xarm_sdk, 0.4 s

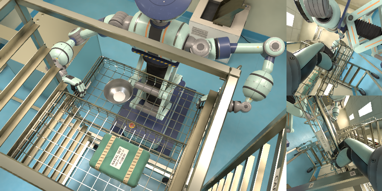R 454 -283 826, 46 45 -77, -24 89 38, 5, tips 15 38 124, 21 61 123, 3 54 126, -12 57 120. L 252 337 847, 44 -59 -67, 28 81 -52, 0, tips 16 -46 122, 21 -63 123, 4 -58 127, -12 -63 121. Camera 938 327 2044, -45 -21 -87, -42 91 0
right.set_servo_cartesian([454.3, -283.2, 826.5, 153.8, 31.3, -179.4])
right.set_gripper_position(44)
right.move_thumb(15.3, 37.8, 123.5)
right.move_index(21.3, 61.4, 123.4)
right.move_middle(3.4, 54.2, 125.6)
right.move_ring(-12.0, 56.9, 120.1)
left.set_servo_cartesian([251.6, 337.1, 846.6, -142.3, 31.6, -177.2])
left.set_gripper_position(0)
left.move_thumb(16.2, -45.9, 122.0)
left.move_index(20.7, -63.2, 123.0)
left.move_middle(4.5, -58.3, 126.9)
left.move_ring(-12.0, -63.4, 120.8)

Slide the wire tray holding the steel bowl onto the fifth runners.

right.set_servo_cartesian([443.4, -292.2, 827.8, 153.1, 31.5, -179.7])
right.set_gripper_position(103)
right.move_thumb(15.4, 32.7, 123.5)
right.move_index(21.3, 65.7, 123.6)
right.move_middle(4.9, 58.6, 125.1)
right.move_ring(-11.9, 61.3, 120.2)
left.set_servo_cartesian([251.0, 338.6, 852.7, -142.0, 31.3, -176.5])
left.set_gripper_position(2)
left.move_thumb(18.1, -73.5, 106.3)
left.move_index(20.4, -60.2, 121.7)
left.move_middle(5.3, -32.1, 108.8)
left.move_ring(-11.3, -54.2, 117.1)
